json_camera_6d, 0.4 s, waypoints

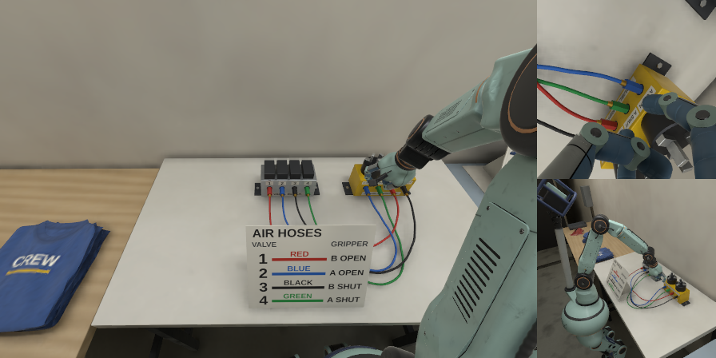R 344 15 707, 0 40 91, -1 -91 40, 38, tips 0 28 101, 23 13 146, -23 13 146. Base. Camera 670, 0 -67 -74
{"arm": {"position": [0.344, 0.015, 0.707], "rotation": [-1.000, 0.012, -0.002, -0.012, -0.915, 0.404], "gripper": 0.038, "thumb": [0.000, 0.028, 0.101], "index": [0.023, 0.013, 0.146], "middle": [-0.023, 0.013, 0.146]}, "base": [0.000, 0.000, 0.000]}

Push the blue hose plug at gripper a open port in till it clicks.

{"arm": {"position": [0.344, 0.010, 0.698], "rotation": [-1.000, 0.012, -0.002, -0.012, -0.907, 0.420], "gripper": 0.038, "thumb": [0.000, 0.029, 0.102], "index": [0.023, 0.013, 0.146], "middle": [-0.023, 0.013, 0.146]}, "base": [0.000, 0.000, 0.000]}
